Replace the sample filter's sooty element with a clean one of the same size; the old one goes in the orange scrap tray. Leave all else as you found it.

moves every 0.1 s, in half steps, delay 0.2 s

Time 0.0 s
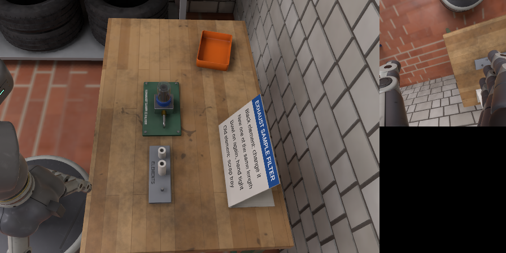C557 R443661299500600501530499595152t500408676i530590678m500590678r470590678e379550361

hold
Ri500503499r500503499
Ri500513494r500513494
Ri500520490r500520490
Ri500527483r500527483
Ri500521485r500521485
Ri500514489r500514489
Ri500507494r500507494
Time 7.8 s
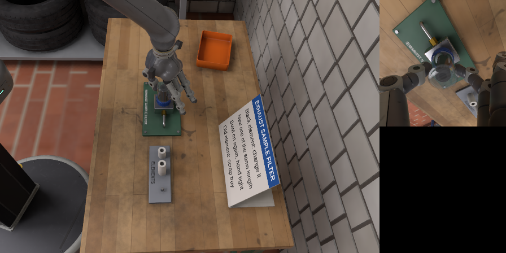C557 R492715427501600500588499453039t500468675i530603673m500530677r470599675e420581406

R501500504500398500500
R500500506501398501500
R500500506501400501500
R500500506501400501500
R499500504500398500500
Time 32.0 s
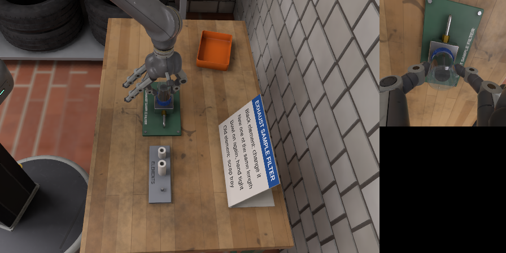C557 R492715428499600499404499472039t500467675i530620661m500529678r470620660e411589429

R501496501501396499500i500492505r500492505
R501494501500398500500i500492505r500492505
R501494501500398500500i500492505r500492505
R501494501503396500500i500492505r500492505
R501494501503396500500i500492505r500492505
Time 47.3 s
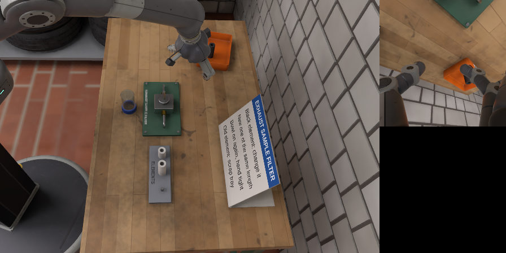C557 R520705443519596522440494580065t500455676i530622660m500543678r470623658e436593380

R463500387486496511500
R463500387487496513500
R463500384487496513500
R464500383486496511500i500504496
R464500383486496511500
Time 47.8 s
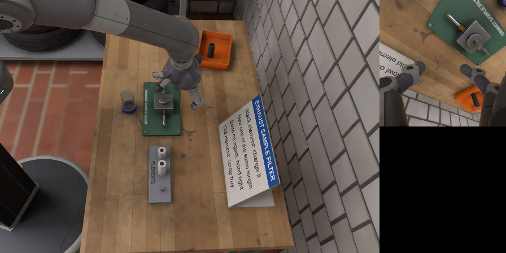C557 R509705412509599511437497578065t500455676i530622660m500543678r470623658e429584366

R464504386489496511500
R461510386490496510500i500503497
R464518388493496507500
R467526397496496504500
R474526418
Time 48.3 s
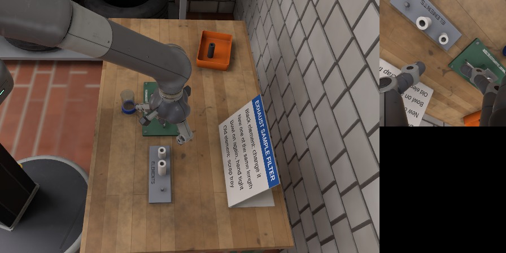C557 R498706380501600502434499575065t500455676i530621660m500543678r470623658e423579355

R486518443499498501500i500503497
R494510472
R497504492
Ri500503497
R500498500
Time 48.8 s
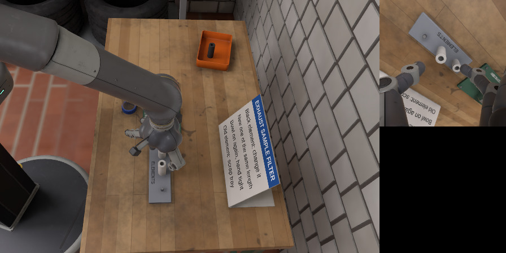C557 R494711363499600500432499574065t500455676i530620661m500543678r470623658e420579346

Ri500503497
Ri500503497
R500506500t500507500i500506494m500494500
R501518499t500512500m500488500
R501530496t500512500m500488500
R501542496t500512500m500488500
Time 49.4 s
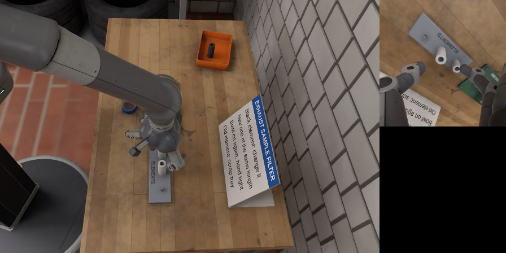C557 R494712363499600500433499574060t500458676i530618663m500541678r470623658e420579346

R501544496t500512500m500488500
R500536497t500512500m500488500
R500522497t500512500m500488500
Rt500502499m500498499
Rt500504498i500504497m500493497r500499500
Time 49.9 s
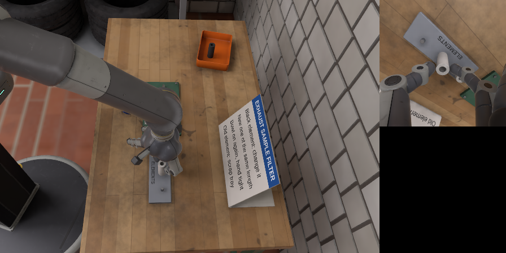C557 R494722362499600500433499574023t500475676i530619662m500522678r470623658e425585345

Rt500508496i500500499m500486494r500495504
R500500500t500511496i500495504m500483493r500492506
R500488500i500492506m500484494r500493505
R499460501i500492506r500496503
R499434510500496500500i500492505r500499501
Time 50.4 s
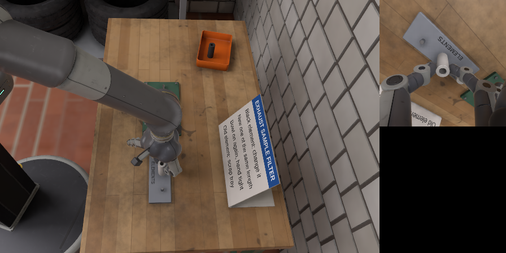C557 R494723362499600500433499574018t500478675i530617663m500520677r470613667e425585345

R497420534500490500500i500492505r500501499
R497424562500482500500i500492505
R496446592501472501500i500492505r500499500
R496466612500466503500i500493504r500496502
R500474619499464501500r500494503
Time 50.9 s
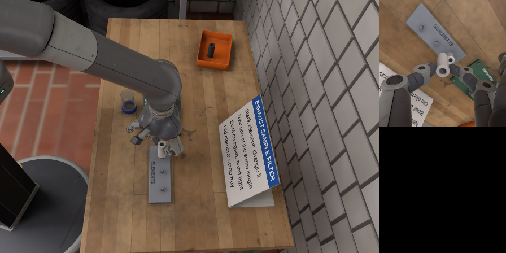C557 R493704372500600500425500566018t500478675i530605672m500520677r470608670e418576348

R501476622500464500500r500493504
R498478622500466500500i500498501r500494503
R498484619500468500500r500495503
R495494622501474501500
R496502609501482501500i500499500r500497501
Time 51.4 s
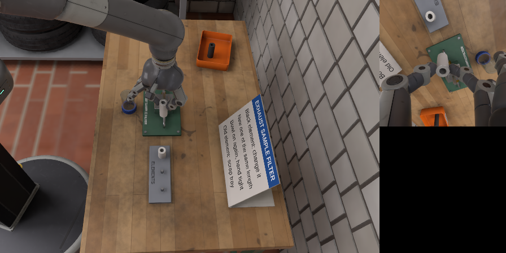C557 R493698405499600499407499538018t500478675i530599675m500520677r470600674e421575361

R498506579501492499500
R497506545501498499500i500499500
R497504517i500497501r500498500
R500500503
hold
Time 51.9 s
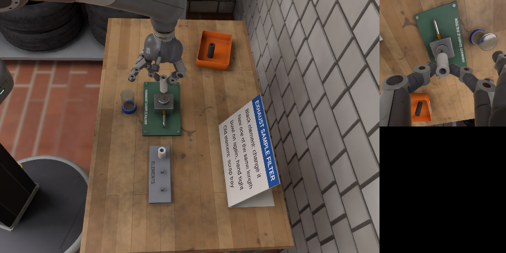C557 R492698427499600499404499527018t500478675i530597675m500520677r470596676e426580373

hold
R500506500
R500512503
R500516503
R500518500
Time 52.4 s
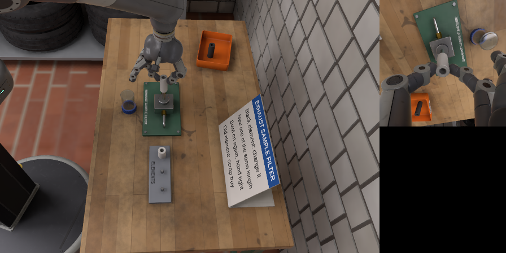C557 R492699427499600500404499527018t500478675i530595676m500520677r470594676e427580373

R500522500
R500526500
R500530500
R500534500
R500532500
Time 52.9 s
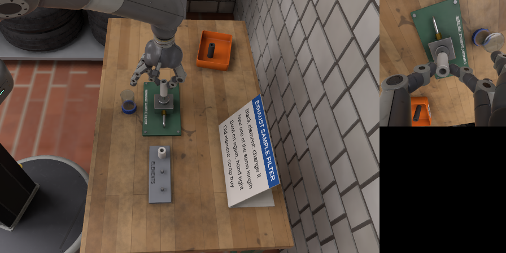C557 R492705428499600500404499527018t500478675i530595676m500520677r470594676e429583374

R500524500
R500512500
hold
hold
Rt500507498m500488496
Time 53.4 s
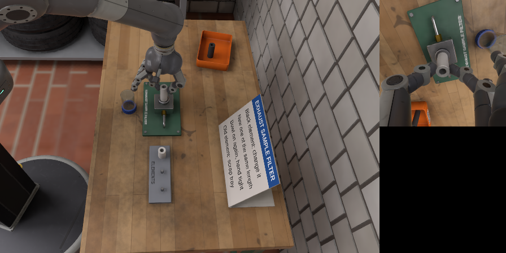C557 R492711428499600500404499527018t500478675i530595676m500520677r470594676e431586374

R499504501500502500500t500502499m500496499
Rt500499500m500501500
Rt500498500m500502500
R500504500t500497500m500503500
Rt500496500m500504500
Rt500487500i500514492m500512500r500513493
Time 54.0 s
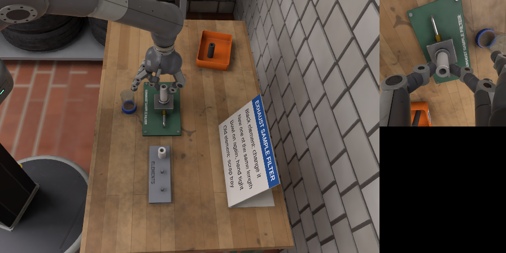C557 R492712428499600500404499528022t500476675i530595676m500521677r470594676e431586374

Rt500480501i500517491m500520501r500517491
R500478500t500474501i500517490m500526501r500521488
R499452499t500480500i500514490r500514491
R484438499500496500500t500487500i500513490r500511492
R465440499500492500500m500505500r500509493
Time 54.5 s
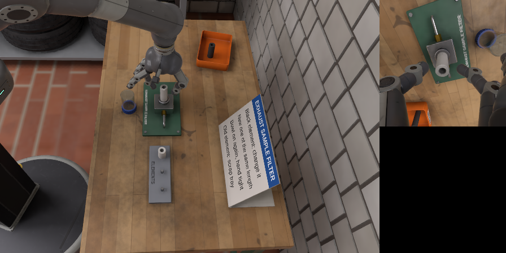C557 R492710428499600500404499528060t500458676i530610668m500541678r470611667e431585374

R432466497500488500500i500506495
R401498495499484501500
R394526493499486501500
R404542495500488500500
R431544496i500501500
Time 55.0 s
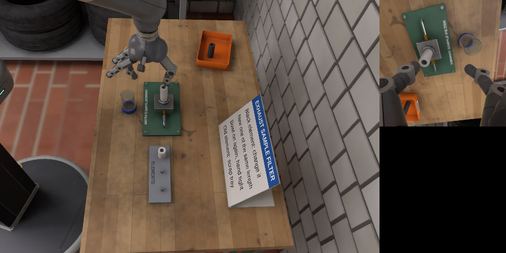C557 R478700427499600500402500519084t500445676i530624657m500553678r470625657e420573371

R458534497500498503500
R480520500500498503500
R494508500
hold
hold
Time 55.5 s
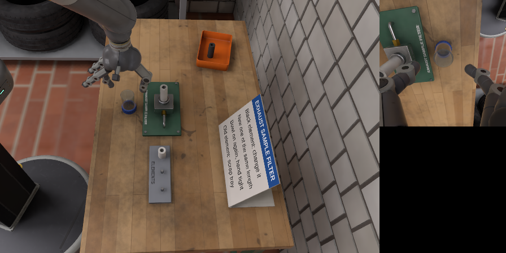C557 R461709426499600499401499513084t500445676i530625657m500553678r470625657e417570372

R500522497t500502500m500498500
R499546496t500511500m500489500
R500562497t500512500m500488500
R500566500t500512500m500488500
R500556500t500512500m500488500
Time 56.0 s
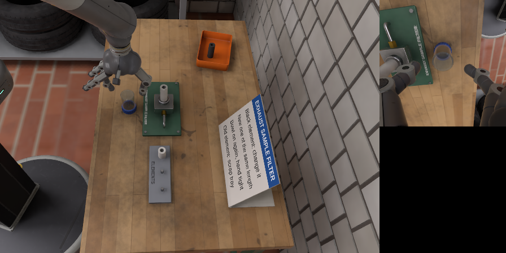C557 R461714426499600499401499513079t500448676i530625657m500550678r470625657e420573373

R500538500t500512500m500487500
R500518500t500513500m500487500
Rt500502499m500498499
Rt500507498i500498502m500487496r500498502
Rt500518494i500495504m500471489r500495505
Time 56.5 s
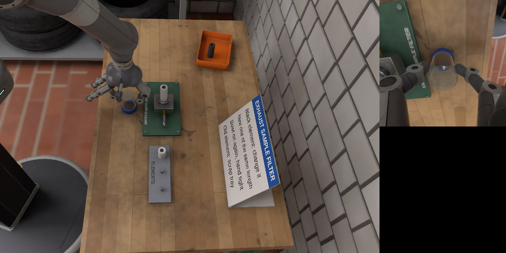C557 R461727426499600499401499513042t500465676i530625657m500531679r470625657e427580376

R499496499t500528489i500492507m500458481r500493506
R499478499i500492506m500460482r500492507
R499452499t500529489i500492506m500459481r500492506
R500422497500498500500t500528490i500492506m500458481r500492506
R503400497500496500500i500492505r500494504
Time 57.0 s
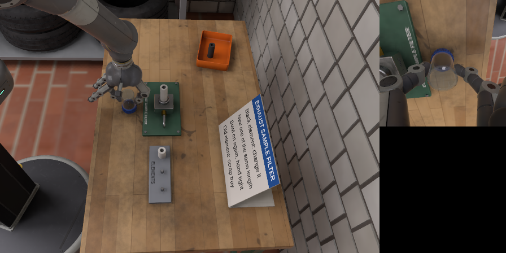C557 R461725426499600499401499513038t500467675i530618663m500529677r470618663e426579375

R520394500500494500500i500492505r500498501
R542402505501492501500i500493504
R571422508500492503500i500492504
R592444510499492501500
R598470509499492501500i500494503
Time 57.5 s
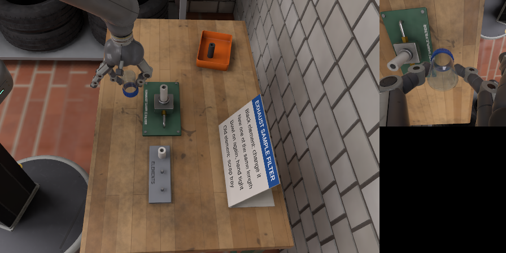C557 R466700426500600500400500508038t500468675i530606671m500529677r470604673e414568369

R593490508500494500500i500494503r500505497
R571504505
R544510501
R518506501
hold
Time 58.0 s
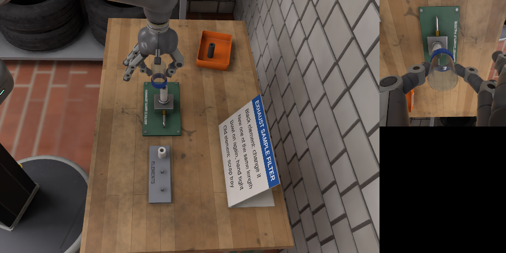C557 R489692428499600499400499502038t500468675i530596676m500529677r470606672e424577371

hold
hold
R500520497
R501540496
R501554496
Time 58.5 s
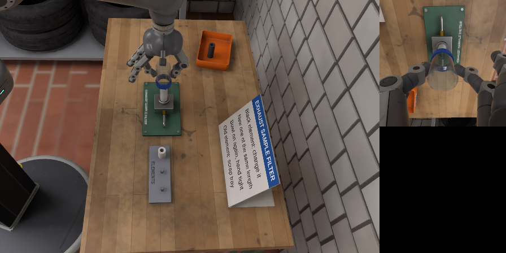C557 R492693428499600499400499502038t500468675i530595676m500529677r470608670e425578371

R503558497
R500556497
R499546496
R497534497
R497524500
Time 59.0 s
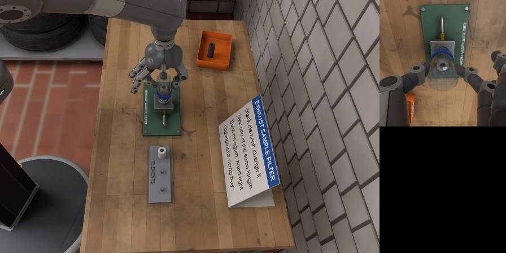C557 R492707427499600499400499502038t500468675i530595676m500529677r470608670e430585372

R500518500
R500516500
hold
hold
R500502494
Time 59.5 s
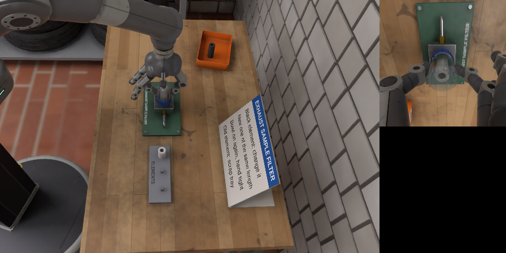C557 R492714427499600500400499502038t500468675i530595676m500529677r470608670e433588372

hold
R499502496500502500500
R500502497500514500500
R500502500500534500500
R500502500499566499500
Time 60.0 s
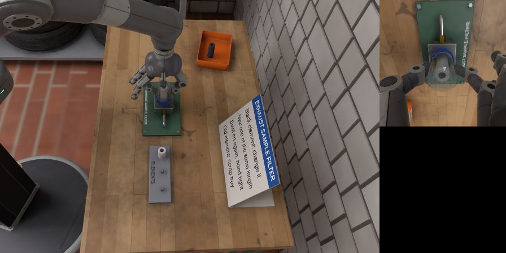C557 R492714427499600500400499504038t500467675i530595676m500529677r470608670e433588373

R500502500499592499500
R500500500500604500500
R500500500500606500500
R499500499500604500500
R497500500499604499500
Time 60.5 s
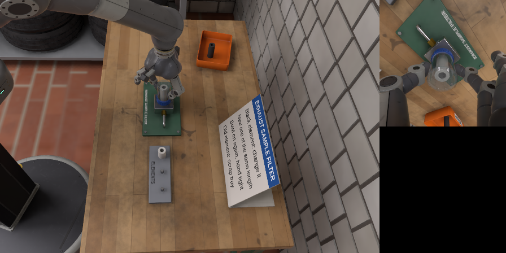C557 R492714427499600500430499572038t500467675i530595676m500529677r470608670e431586378

R497502500499604499500
R497502500500604500500
R497500500500604500500
R497500500500604500500
R496500501500602500500
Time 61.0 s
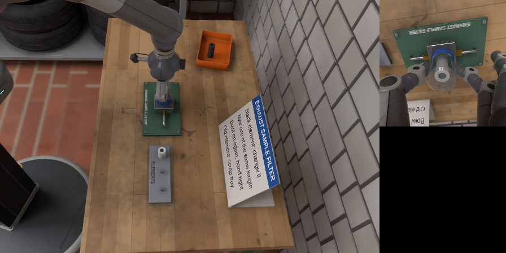C557 R492714428500600501524499597038t500467675i530595676m500529677r470608670e428583385

R497500503500602500500
R497502503499604501500
R497502503499604501500
R497502503500604500500
R497500503500604500500
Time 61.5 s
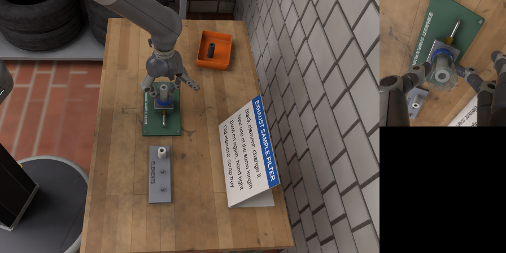C557 R492715428501600501595499532038t500467675i530595676m500529677r470608670e425581395

R497500503500604500500
R499500504500602500500
R499500504500604500500
R499500504501604501500
R499500504501602501500
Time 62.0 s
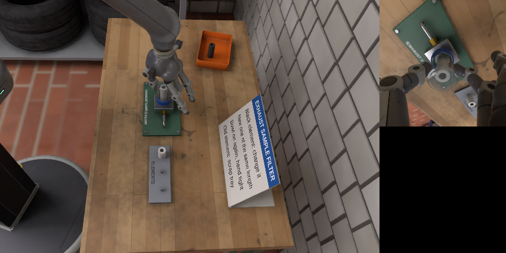C557 R492715427501600500578499438038t500467675i530595676m500529677r470608670e421581404

R499500504500604500500
R499500504500604500500
R500500503500602500500
R500500503500602500500
R500498503501604499500
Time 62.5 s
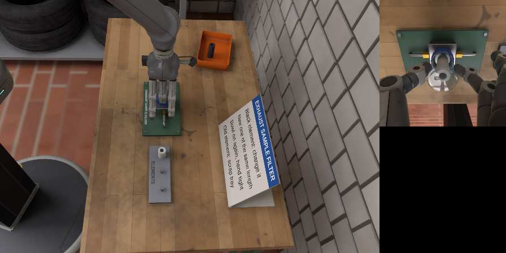C557 R492715427500600499489499401038t500468675i530595676m500529677r470608670e417582415

R501498501501604499500
R501498501500604500500
R501498501500604500500
R500500500501600499500
R500500500501582499500
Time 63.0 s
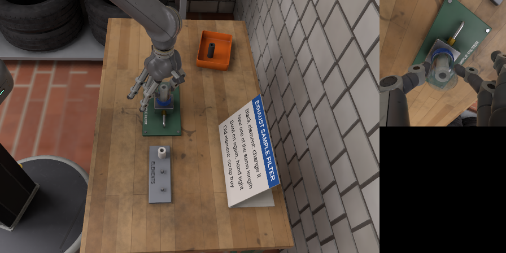C557 R492715427499600499410499456038t500468675i530595676m500529677r470608670e413587426

R499500501500558500500
R500500500500530500500
hold
hold
Rt500521493m500467487
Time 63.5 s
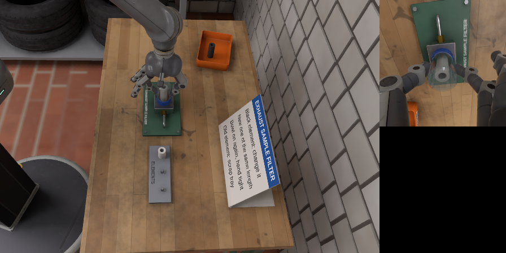C557 R492715427499600500401499512038t500468675i530595676m500529677r470608670e410591433

R500500500499498499500t500507498m500488497
R500500500499496499500t500499500m500501500
R500500500500492500500t500498500m500502500
R500502500500478500500t500497500m500503500
R500502500500458500500t500496500m500503500
R499502499500430500500t500492500i500514492m500508500r500508494
